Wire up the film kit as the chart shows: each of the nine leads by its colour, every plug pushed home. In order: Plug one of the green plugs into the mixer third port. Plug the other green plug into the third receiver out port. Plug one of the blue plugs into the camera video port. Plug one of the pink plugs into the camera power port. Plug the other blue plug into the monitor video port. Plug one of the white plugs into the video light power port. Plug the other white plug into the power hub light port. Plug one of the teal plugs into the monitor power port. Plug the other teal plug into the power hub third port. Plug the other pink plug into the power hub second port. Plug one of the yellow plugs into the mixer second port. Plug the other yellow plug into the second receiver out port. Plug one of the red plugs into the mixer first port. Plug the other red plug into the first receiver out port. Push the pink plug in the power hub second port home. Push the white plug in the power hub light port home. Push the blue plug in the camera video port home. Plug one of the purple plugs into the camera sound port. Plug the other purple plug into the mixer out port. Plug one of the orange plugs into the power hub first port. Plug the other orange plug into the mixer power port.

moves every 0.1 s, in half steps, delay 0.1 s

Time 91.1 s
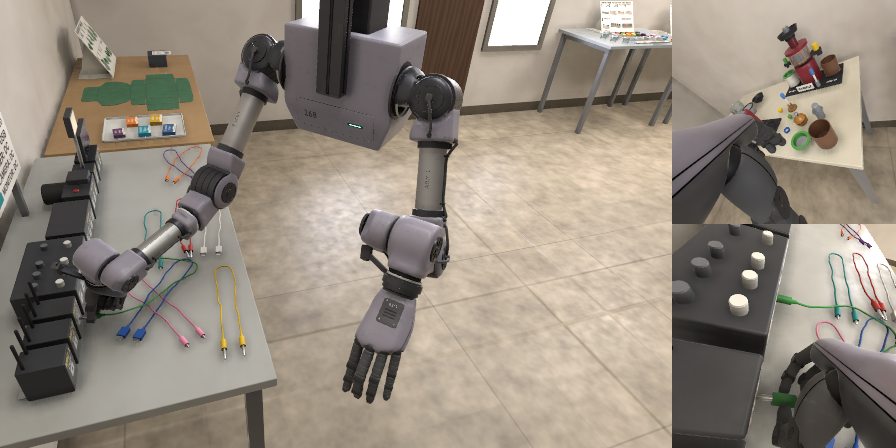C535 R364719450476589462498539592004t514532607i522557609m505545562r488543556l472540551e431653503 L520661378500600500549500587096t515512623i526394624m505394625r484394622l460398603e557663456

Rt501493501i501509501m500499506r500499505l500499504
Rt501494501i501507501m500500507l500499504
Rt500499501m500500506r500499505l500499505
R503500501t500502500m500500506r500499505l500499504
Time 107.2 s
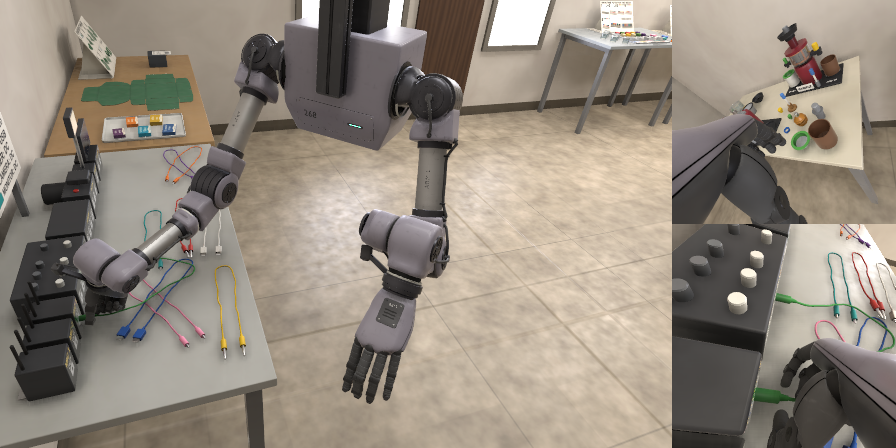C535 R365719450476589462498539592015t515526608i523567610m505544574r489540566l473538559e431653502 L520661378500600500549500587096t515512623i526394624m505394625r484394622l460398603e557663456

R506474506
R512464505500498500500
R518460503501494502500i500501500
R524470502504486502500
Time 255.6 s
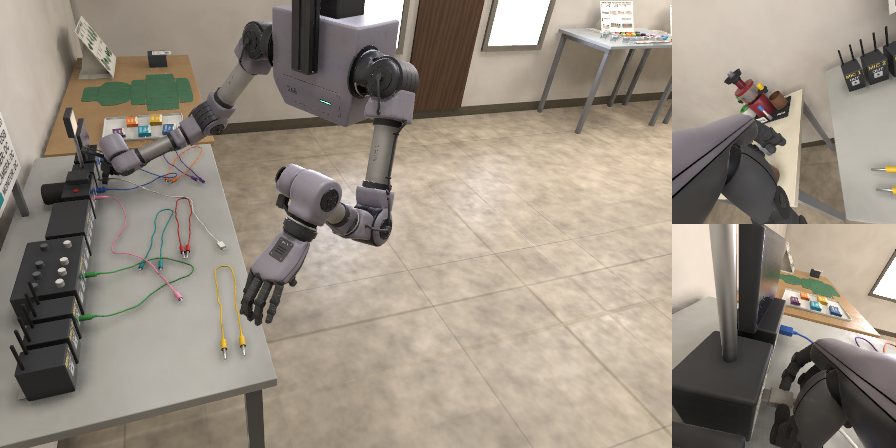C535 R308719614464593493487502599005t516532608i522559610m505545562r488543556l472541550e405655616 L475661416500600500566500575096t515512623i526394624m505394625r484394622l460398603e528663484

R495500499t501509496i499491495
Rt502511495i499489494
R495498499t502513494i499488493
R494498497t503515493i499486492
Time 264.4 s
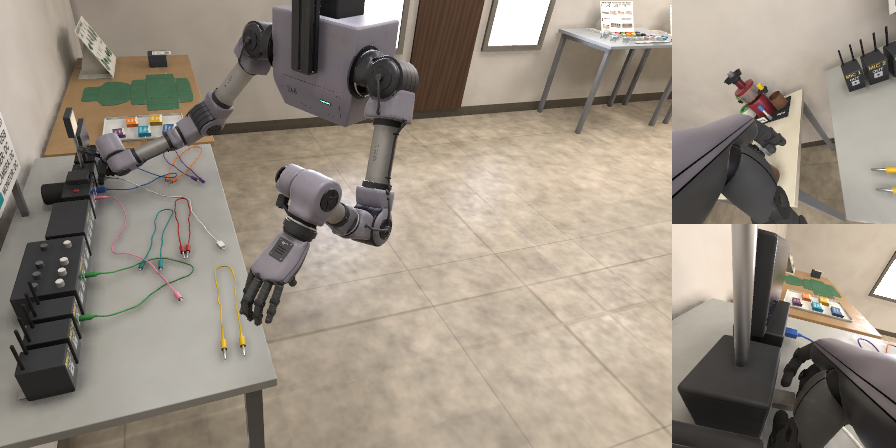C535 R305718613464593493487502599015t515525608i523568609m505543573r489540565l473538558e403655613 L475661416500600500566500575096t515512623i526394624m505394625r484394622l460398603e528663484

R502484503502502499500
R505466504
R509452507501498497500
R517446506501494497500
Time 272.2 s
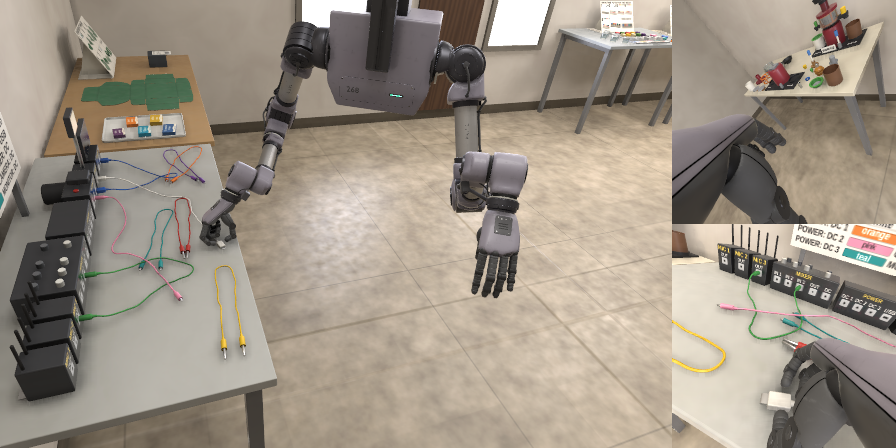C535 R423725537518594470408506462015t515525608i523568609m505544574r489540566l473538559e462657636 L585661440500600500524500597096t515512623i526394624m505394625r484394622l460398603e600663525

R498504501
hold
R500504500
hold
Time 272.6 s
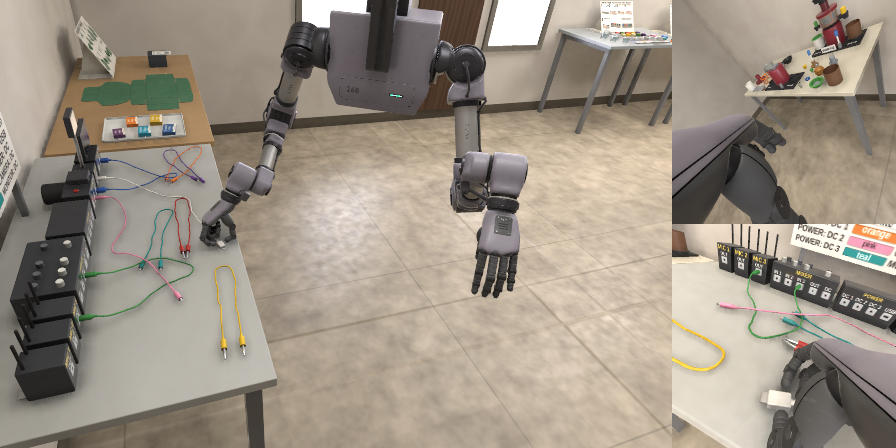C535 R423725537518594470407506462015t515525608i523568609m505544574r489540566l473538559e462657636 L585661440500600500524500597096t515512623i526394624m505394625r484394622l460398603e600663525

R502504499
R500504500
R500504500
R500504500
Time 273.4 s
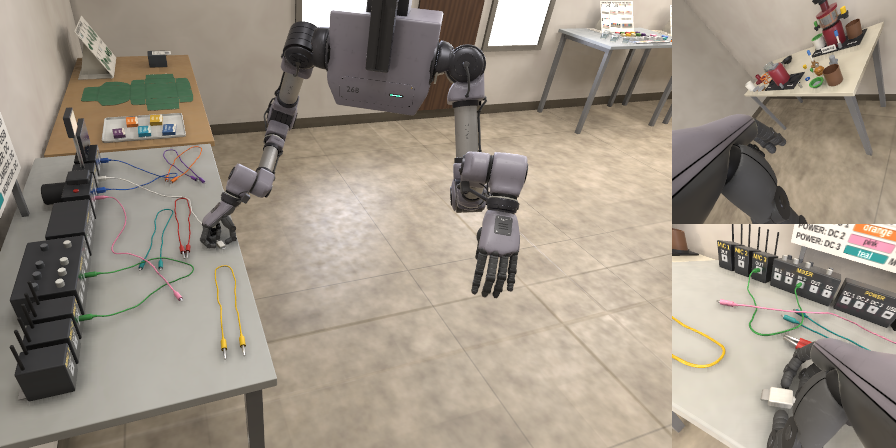C535 R423727537518594470408506462015t515525608i523568609m505544574r489540566l473538559e462658635 L585661440500600500524500597096t515512623i526394624m505394625r484394622l460398603e600663525

R499504498
R500504500
R500500500i500500501
hold
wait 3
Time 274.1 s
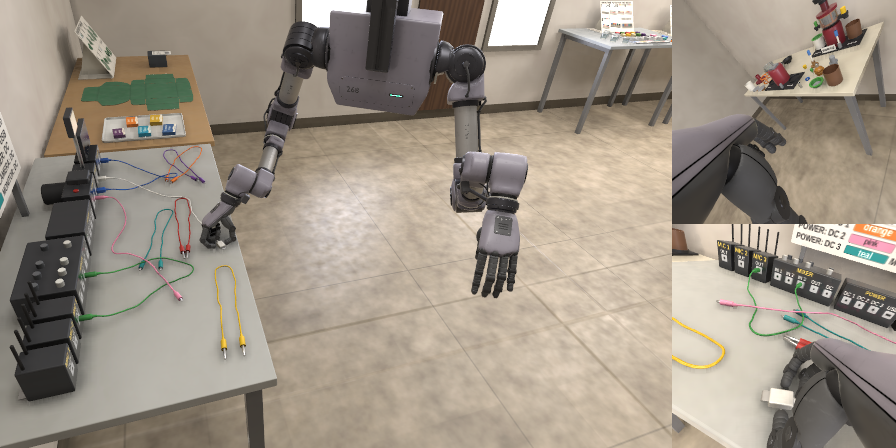C535 R423727537518594470408506462014t516526608i523567609m505544574r489540566l473538559e462658635 L585661440500600500524500597096t515512623i526394624m505394625r484394622l460398603e600663525

Ri500501500
Rt500501500i500499500
Rt500504500i500495500
R501502502t500505500
Ri500495500
Ri500495500
Ri500495500
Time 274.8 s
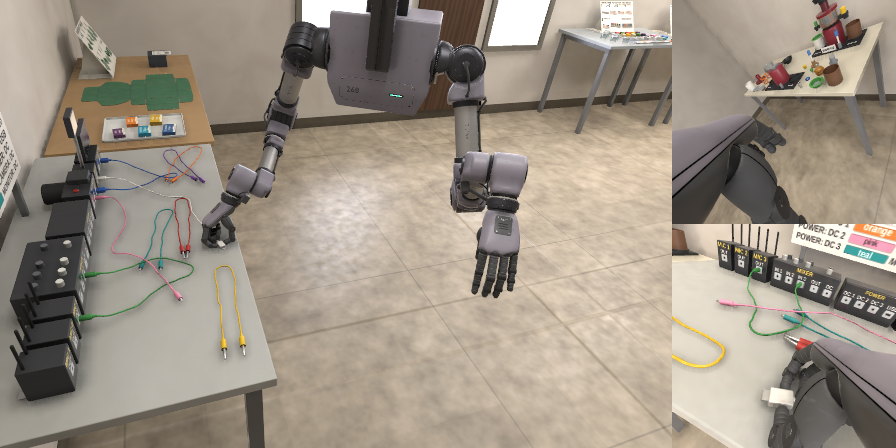C535 R423727537518594470408506462007t516530608i522561609m505544574r489540566l473538559e462658635 L585661440500600500524500597096t515512623i526394624m505394625r484394622l460398603e600663525

Rt500497500i500499500
R500502500t500500499i500499499m500500499r500500499
Rt500503499i500498498m500500497r500500497l500500497
hold
R500502500t500504499i500496499m500500497r500500497
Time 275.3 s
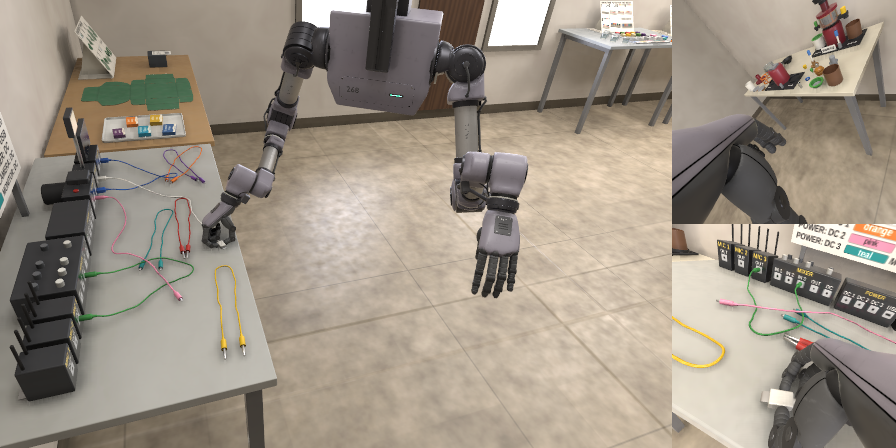C535 R423727537518594470408506462007t516530607i522559609m505544572r489540564l473538558e462658635 L585661440500600500524500597096t515512623i526394624m505394625r484394622l460398603e600663525

Rm500500497r500500497l500500498
Rm500500497l500500498
Rm500500497r500500497l500500498
Rm500500497r500501498l500501498
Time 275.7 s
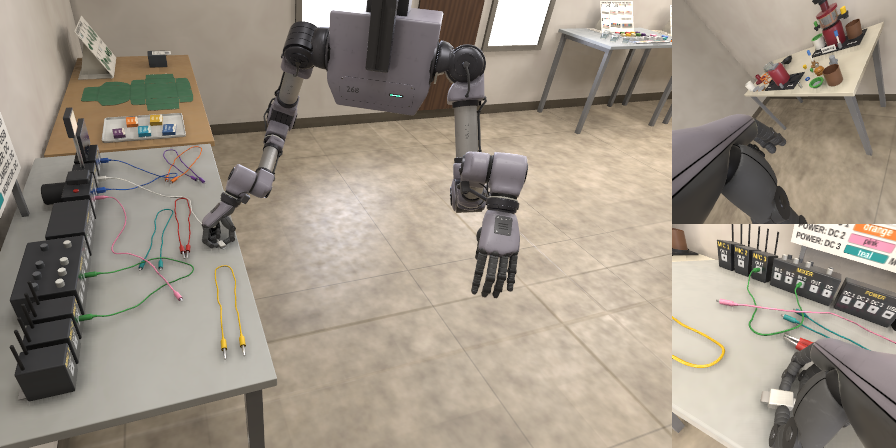C535 R423727537518594470407506462006t516530607i522559609m505544568r489540561l473538555e462658635 L585661440500600500524500597096t515512623i526394624m505394625r484394622l460398603e600663525

Rm500500497r500501498
hold
R500500500t501506499i500495498m500501499r500501499l500501499
R500494500t501511496i499490495m500501500r500501500
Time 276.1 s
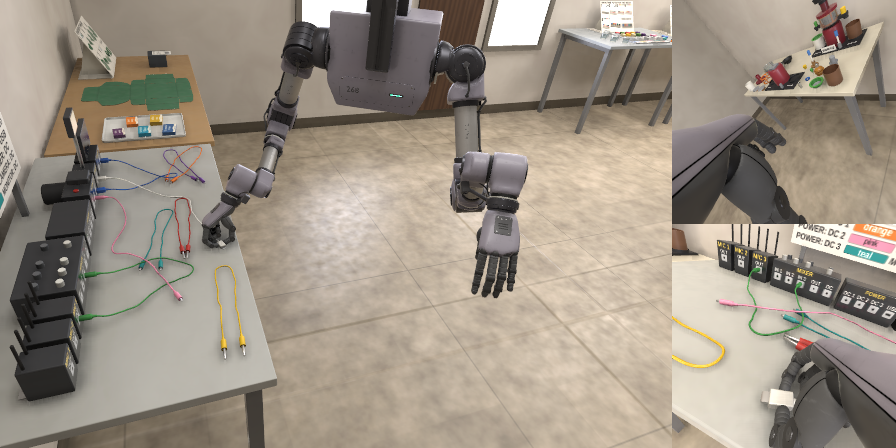C535 R423727537518594470407506462006t516530608i522559609m505544565r488541558l473539553e462658635 L585661440500600500524500597096t515512623i526394624m505394625r484394622l460398603e600663525

R502488499t502516494i499486492r500501499
R502484499t501512496i499489494m500500499r500501499l500500499
R500482500t501508497i499492496m500500498r500501498l500501499
R500480500
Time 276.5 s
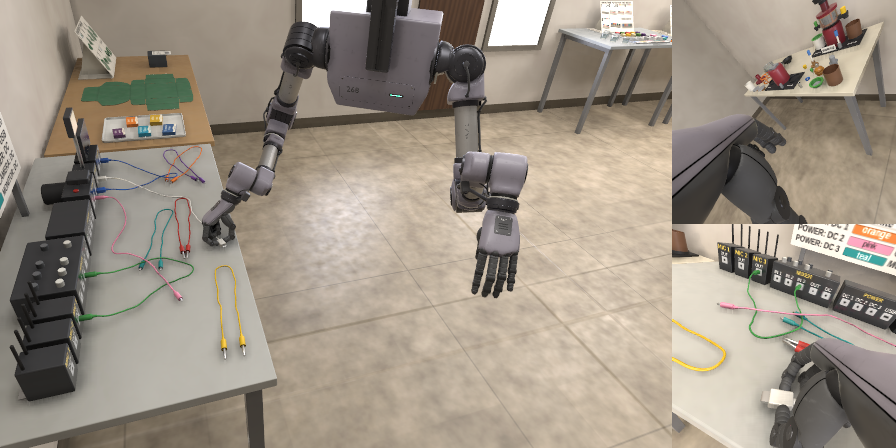C535 R423724537518594470407506462005t515531608i522559610m505545564r488542557l472540552e461657636 L585661440500600500524500597096t515512623i526394624m505394625r484394622l460398603e600663525

R501482502
R501488502l500500499
hold
hold
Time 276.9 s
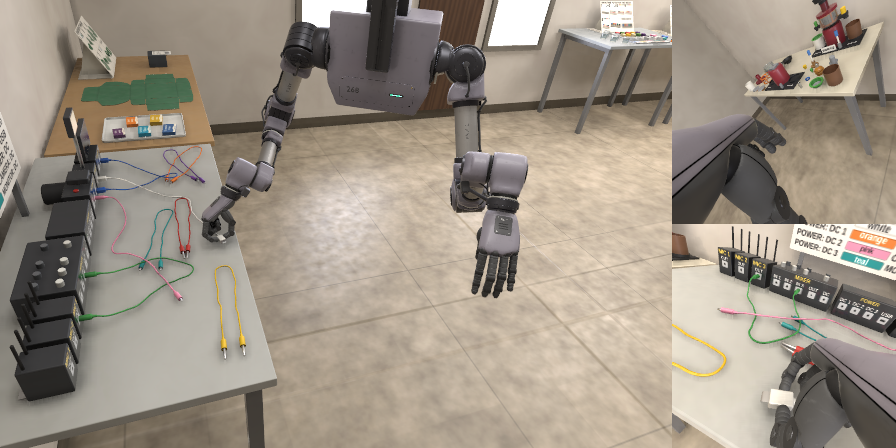C535 R423722537518594470408506462005t515531608i522559610m505545563r488543556l472540551e460655637 L585661440500600500524500597096t515512623i526394624m505394625r484394622l460398603e600663525

R496490500499504498500
R488476503499510498500
R480458505496516498500
R477446509494520497500
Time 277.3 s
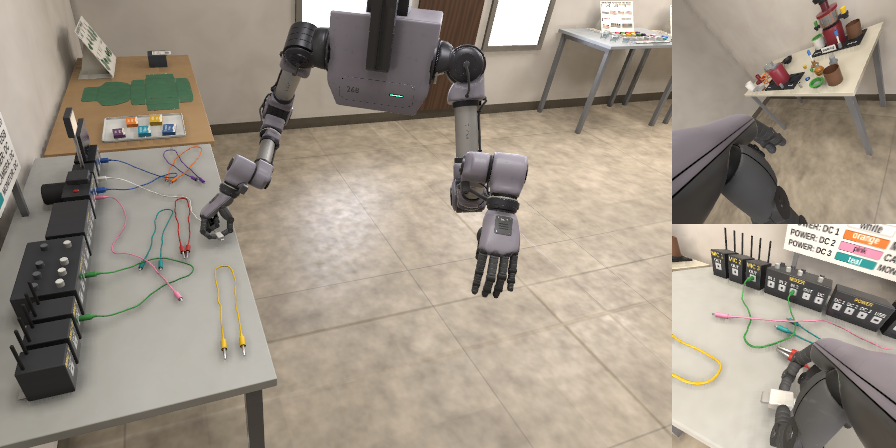C535 R421716537517593467405507469005t515531608i522559610m505545563r488543556l472540551e456653639 L585661440500600500524500597096t515512623i526394624m505394625r484394622l460398603e600663525

R472442512492524498500
R467442510492526498500t502509497i499491495
R465452504495530496500
R463464501498532497500t502511495i499489493
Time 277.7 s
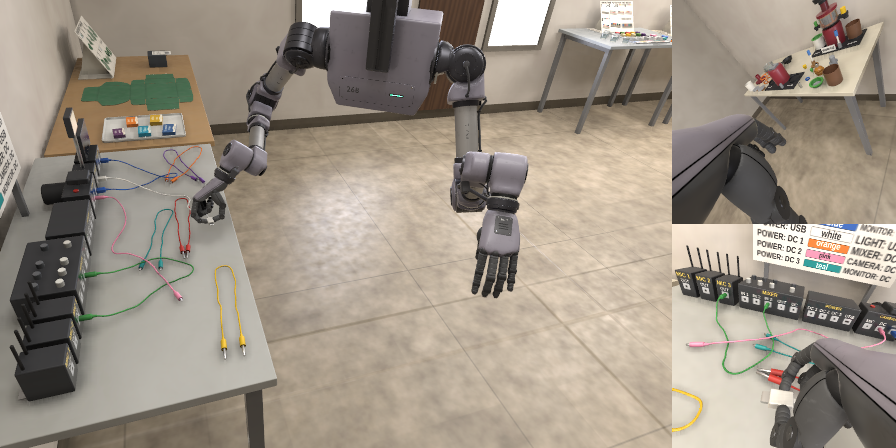C535 R414705539512591460401508487005t515531608i522559610m505545563r488543556l472540551e442643642 L585661440500600500524500597096t515512623i526394624m505394625r484394622l460398603e600663525

R464476498501532497500t502513494i499487492
R463484496503532498500t502512495i499488493m500501499
R464490493504534500500t501508497i499492495r500501499
R464492493503534501500t502510496i499490494
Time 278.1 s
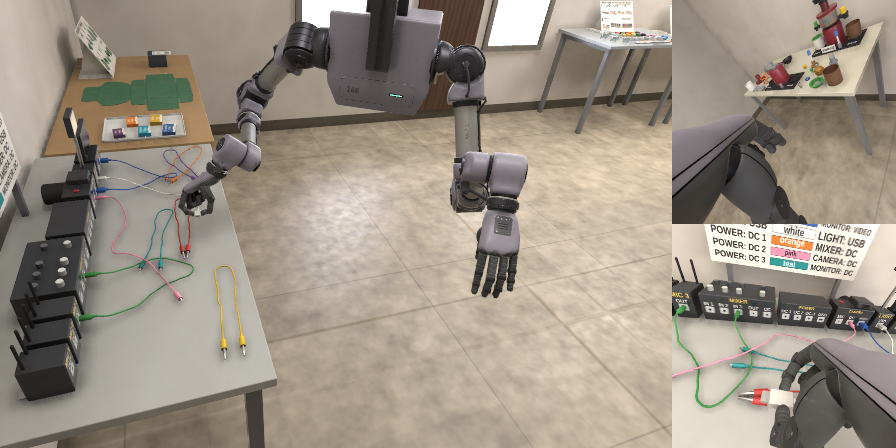C535 R405701538504591459401509512006t515531608i522559610m505545562r488543556l472540551e438645636 L585661440500600500524500597096t515512623i526394624m505394625r484394622l460398603e600663525

R464496493501532502500t502512495i499488493
R461496493500532504500t503514494i499487492
R462496490499534505500t502509496i499491494
R463496492499534505500t502510496i499490494
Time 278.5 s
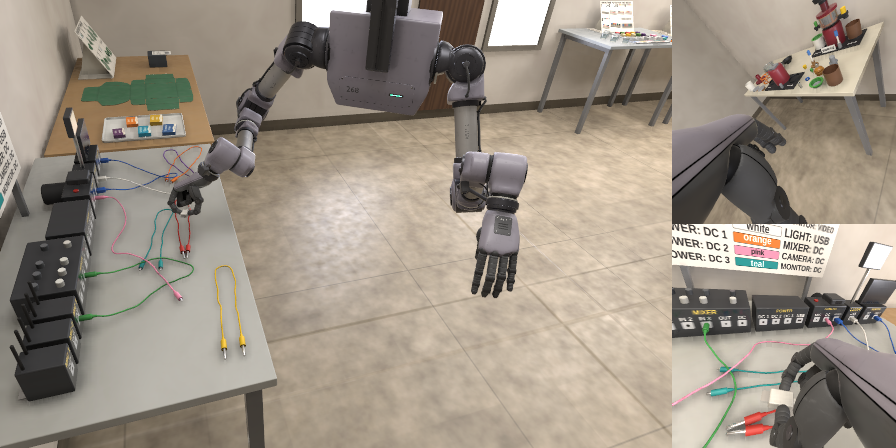C535 R397699537492591459407508536006t516531608i522559610m505546562r488544555l472540551e439651628 L585661440500600500524500597096t515512623i526394624m505394625r484394622l460398603e600664525

R461496493499534505500t501509497i499491495
R463496492499532505500t501508497i499492496
R462498490499532505500t501510496i499490494
R459498489499534505500t502508497i500492495
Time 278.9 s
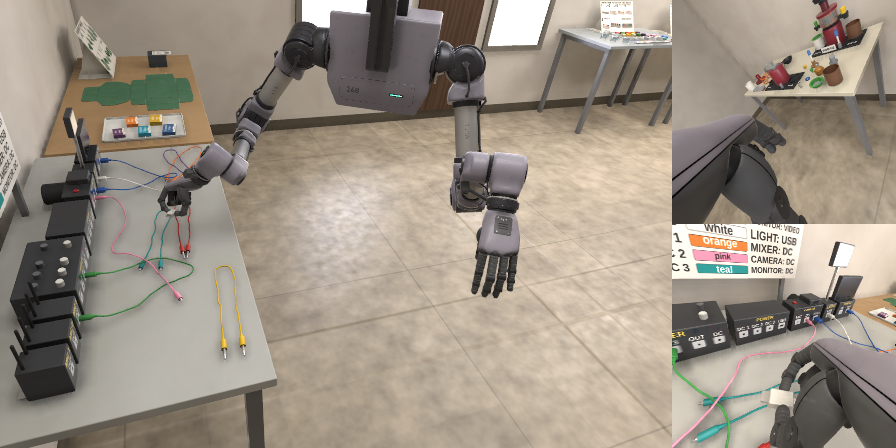C535 R388699535478590462419505558006t515531608i522559610m505546562r488544555l472540551e440657618 L585661440500600500524500597096t515512623i526394624m505394625r484394622l460398603e600664525

R459496489499532503500i499491495
R459496489498532501500i499492495
R456498489497534499500
R458500488499534498500t501509496i499491495
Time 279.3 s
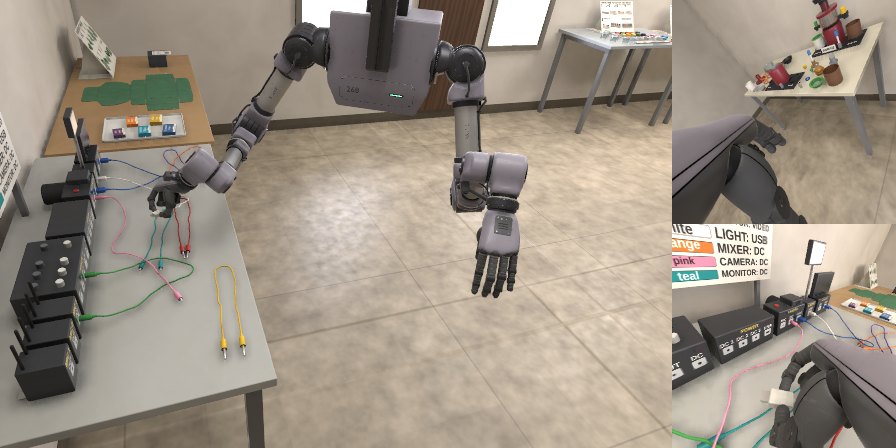C535 R378698533469589467435506576006t516531608i522559609m505546562r488544555l472540551e438659606 L585661440500600500524500597096t515512623i526394624m505394625r484394622l460398603e600664525

R464500486501530497500t502511496i499489494
R470500488500524496500t502513494i499487492
R476500491500518496500t502512495i499488493
R484498496500512496500t501508497i499492496
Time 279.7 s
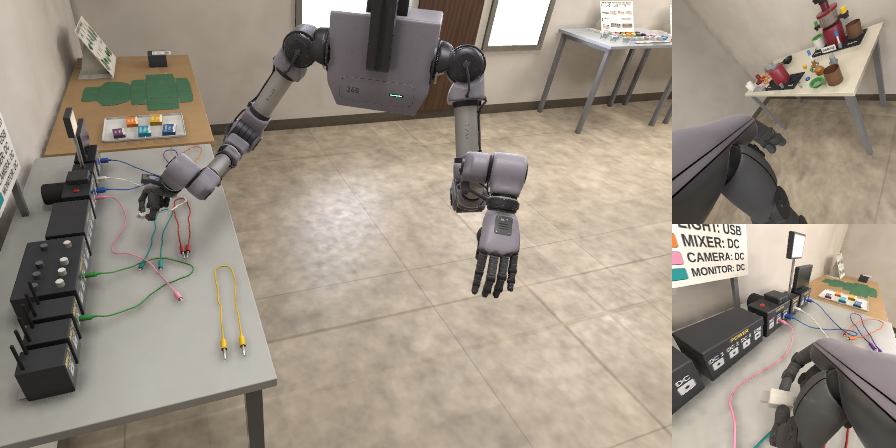C535 R371698531466590473451508587006t515531608i522559610m505546562r488544555l472540551e435660595 L585661440500600500524500597096t515512623i526394624m505394625r484394622l460398603e600664525

R492498498501506497500
Rt502508497
Ri499492495
hold
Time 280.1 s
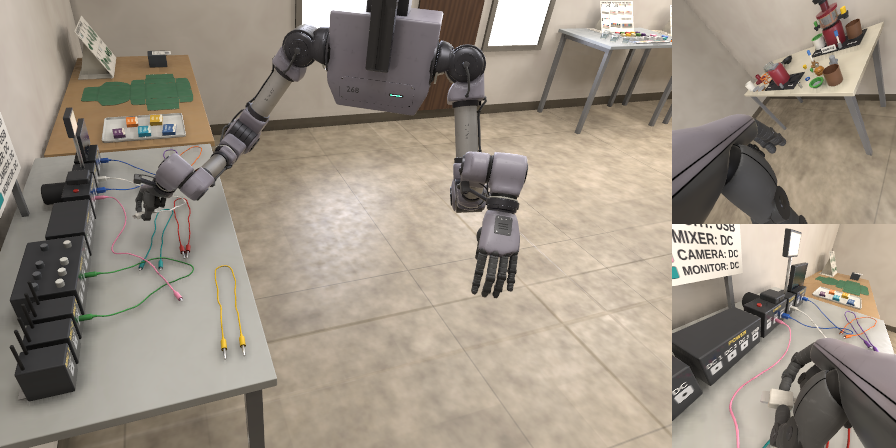C535 R370698530466590474453508588006t516531608i522559610m505546562r488544555l472540551e435659593 L585661440500600500524500597096t515512623i526394624m505394625r484394622l460398603e600663525

B501500499
B507500491
B519500477
B532499461
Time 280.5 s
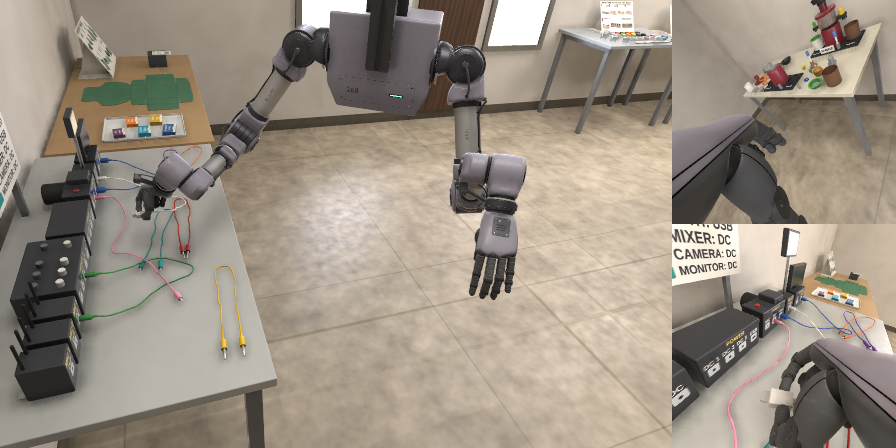C535 R368698533466591475456508589006t516531608i522559609m505546562r488544555l472540551e434659593 L580661436500600500527500596096t515512623i526394624m505394625r484394622l460398603e598664520

B544498447
R496498498500502500500 B552497436
B556497431
B555497432
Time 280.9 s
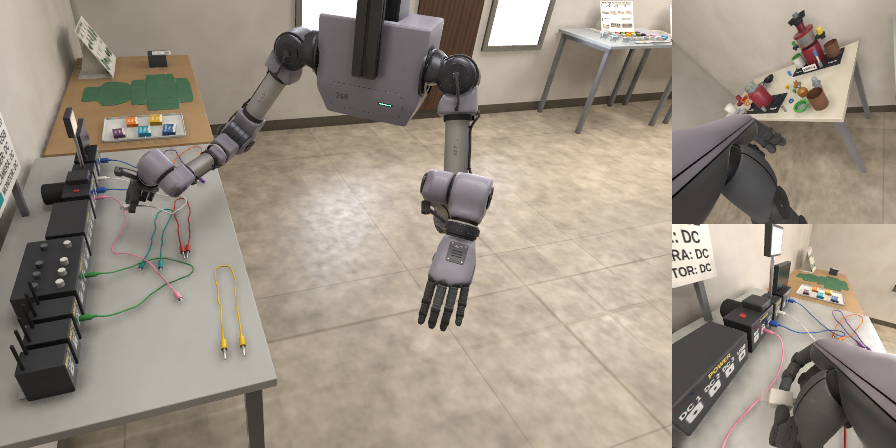C535 R354698543462590481474509596006t516531608i522559609m505546562r488544555l472540551e430659591 L545661410500600500544500590096t515512623i526394624m505394625r484394622l460398603e578663490

R501502502 B553497435
B547497442
B539498452
B526499467
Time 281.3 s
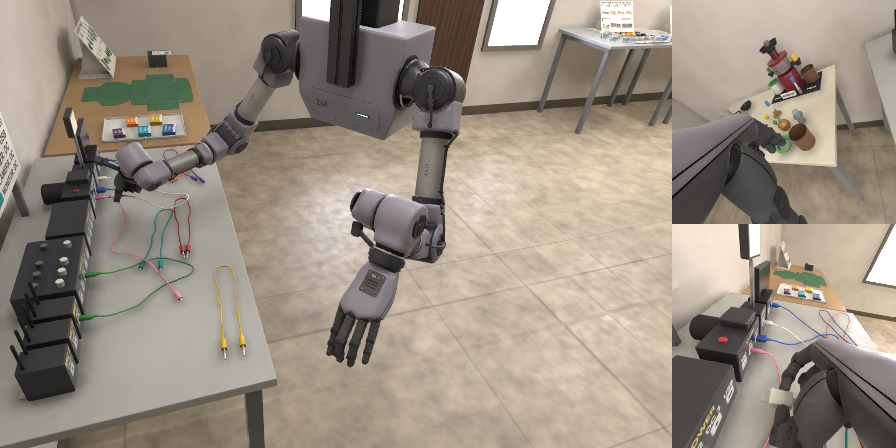C535 R342698557459590488491509599006t516531608i522559609m505546562r488544555l472540551e426659590 L506661392500600500559500581096t515512623i526394624m505394625r484394622l460398603e553663465

B512499484
hold
hold
hold
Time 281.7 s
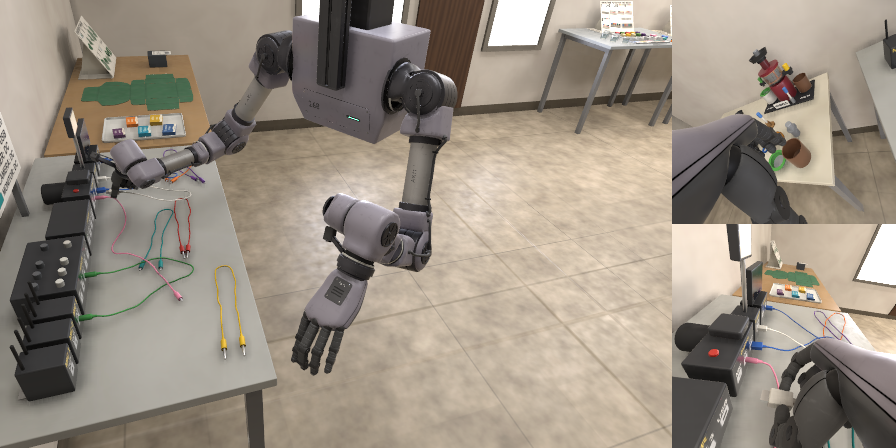C535 R341698560459591490494508599006t516531608i522559609m505546562r488544555l472540551e425659591 L501661390500600500561500579096t515512623i526394624m505394625r484394622l460398603e549663462

hold
hold
hold
R498510501
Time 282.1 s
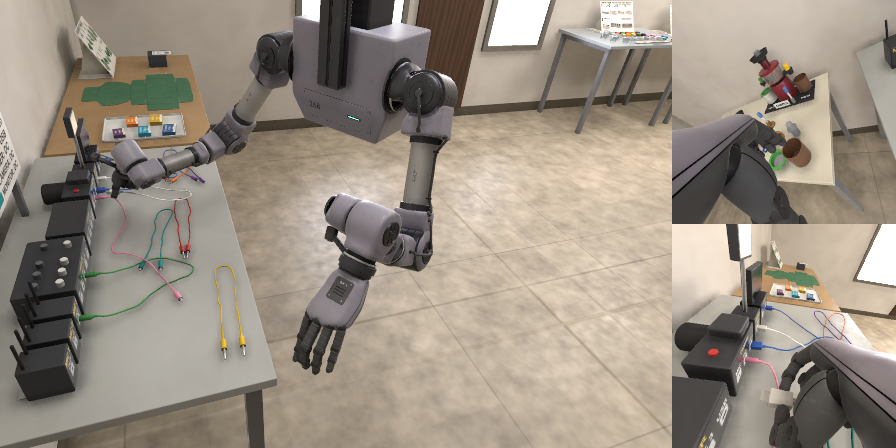C535 R341698560459590490494508599006t516531608i522559609m505546562r488544555l472540551e425659591 L501661390500600500561500579096t515512623i526394624m505394625r484394622l460398603e549663462

R496520500501498497500
R494532501500498496500
R490542503500498496500
R485552502
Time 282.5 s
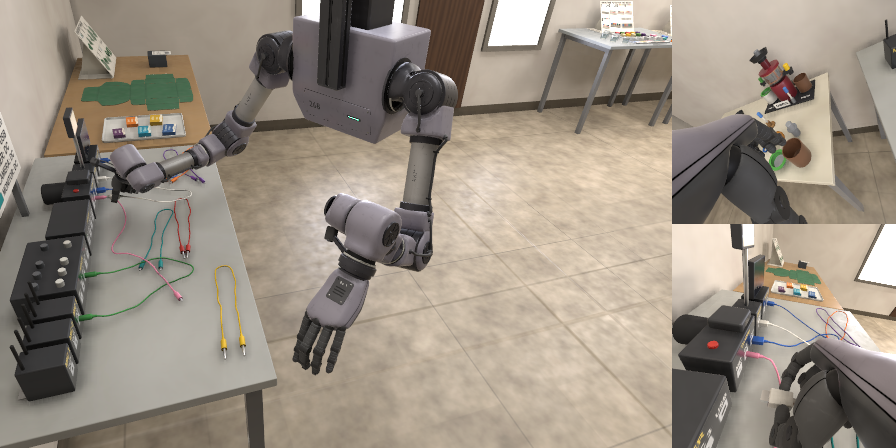C535 R339705560461592489493508599006t516531608i522559609m505546562r488544555l472540551e426660588 L501661390500600500561500579096t515512623i526394624m505394625r484394622l460398603e549663462

R483558498499498498500t501510496i499490495
R482552492499500498500t502512495i499488493
R482542492t502514494i499487492
R483530491t503516493i499485491
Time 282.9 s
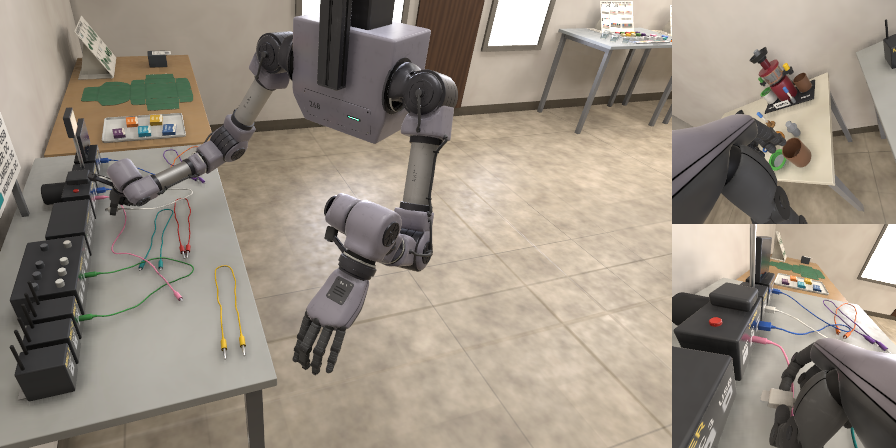C535 R335716559463592489493509599006t516531608i522558610m505546562r488544555l472540551e425661581 L501661390500600500561500579096t515512623i526394624m505394625r484394622l460398603e549663462

R488520495t503517491i499484489
R495508499t503516492i499484490
Rt502511495i499489493
Rt501508497i499492495
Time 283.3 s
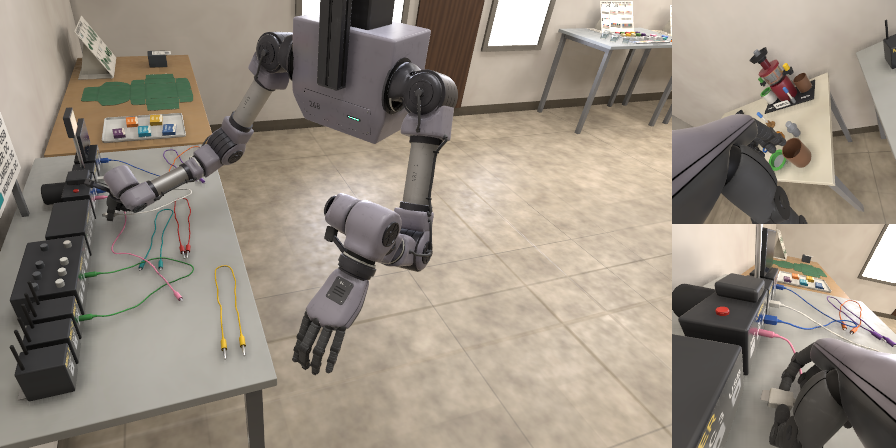C535 R334719558462592489493509599006t516531608i522559610m505546562r488544555l472540551e424661578 L501661390500600500561500579096t515512623i526394624m505394625r484394622l460398603e549663462

hold
hold
R494500497503498501500
R488500495504498500500
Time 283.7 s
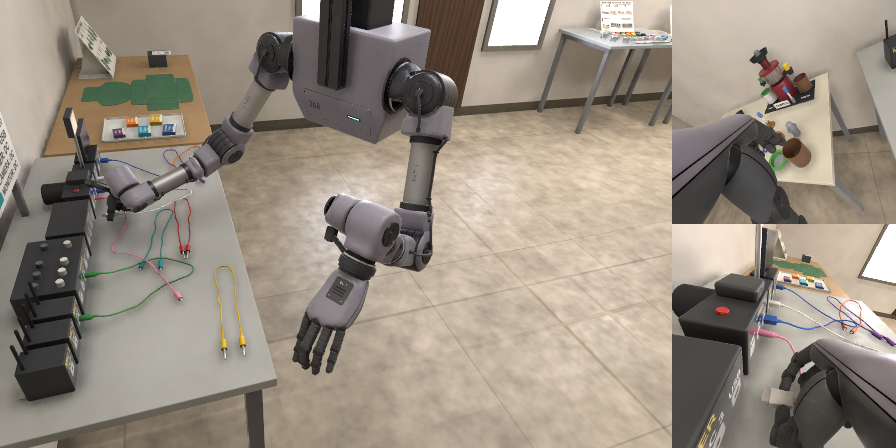C535 R334719558462592489493508599006t515531608i522559610m505546562r488544555l472540551e425661578 L501661390500600500561500579096t515512623i526394624m505394625r484394622l460398603e549663462

R485500495504498500500
R485500497504498500500
R486500499504498500500
R487500498504496500500
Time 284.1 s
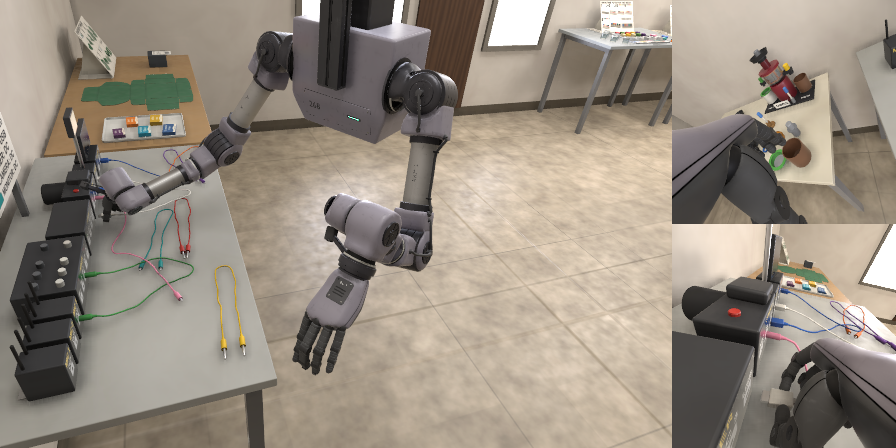C535 R330719558463592492491505599006t515531608i522559609m505546562r488544555l472540551e422660573 L501661390500600500561500579096t515512623i526394624m505394625r484394622l460398603e549663462

R486498496505496501500
R487500498505498501500
hold
R497500499
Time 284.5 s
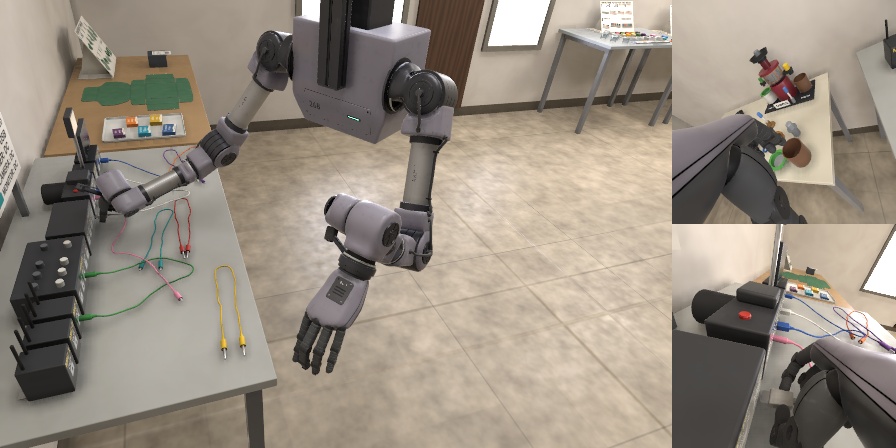C535 R328719557462593494489502599006t515531608i522559609m505546562r488544555l472540551e421660570 L501661390500600500561500579096t515512623i526394624m505394625r484394622l460398603e549663462

hold
hold
hold
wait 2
R498502501
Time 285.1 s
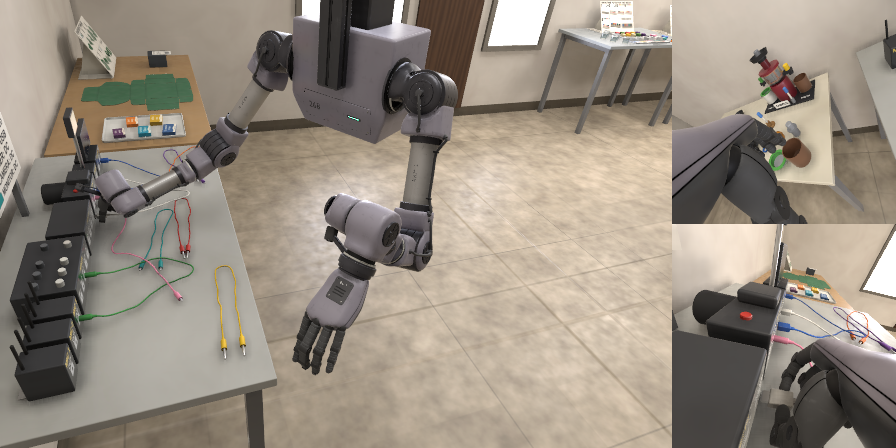C535 R328719557462592494489502599006t515531608i522559609m505546562r488544555l472540551e421660570 L501661390500600500561500579096t515512623i526394624m505394625r484394622l460398603e549663462

hold
hold
R499500498
R496500498
hold
